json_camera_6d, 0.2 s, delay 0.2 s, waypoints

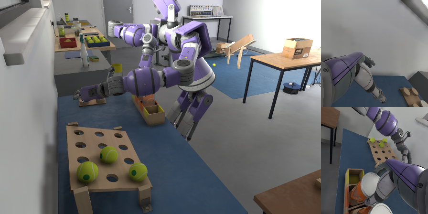R -73 -156 1261, 0 89 46, -26 45 -86, 79, tips 16 0 124, 24 94 125, 6 94 125, -10 43 55. L -341 -58 1047, -33 12 94, 92 -17 35, 94, tips 15 8 124, 24 -101 125, 7 -102 125, -10 -40 66. Base. Camera 668, 0 -89 -46
{"right": {"position": [-0.073, -0.156, 1.261], "rotation": [0.967, 0.117, -0.228, -0.256, 0.446, -0.858], "gripper": 0.079, "thumb": [0.016, 0.000, 0.124], "index": [0.024, 0.094, 0.125], "middle": [0.006, 0.094, 0.125], "ring": [-0.010, 0.043, 0.055]}, "left": {"position": [-0.341, -0.058, 1.047], "rotation": [-0.205, -0.977, 0.059, 0.922, -0.173, 0.346], "gripper": 0.094, "thumb": [0.015, 0.008, 0.124], "index": [0.024, -0.101, 0.125], "middle": [0.007, -0.102, 0.125], "ring": [-0.010, -0.040, 0.066]}, "base": [0.000, 0.000, 0.000]}

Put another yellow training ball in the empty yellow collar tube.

{"right": {"position": [-0.073, -0.157, 1.260], "rotation": [0.967, 0.117, -0.228, -0.256, 0.447, -0.857], "gripper": 0.089, "thumb": [0.016, -0.006, 0.124], "index": [0.024, 0.099, 0.125], "middle": [0.006, 0.098, 0.125], "ring": [-0.010, 0.041, 0.063]}, "left": {"position": [-0.341, -0.058, 1.047], "rotation": [-0.205, -0.977, 0.059, 0.922, -0.173, 0.345], "gripper": 0.094, "thumb": [0.015, 0.008, 0.124], "index": [0.024, -0.101, 0.126], "middle": [0.007, -0.102, 0.125], "ring": [-0.010, -0.040, 0.066]}, "base": [0.000, 0.000, 0.000]}
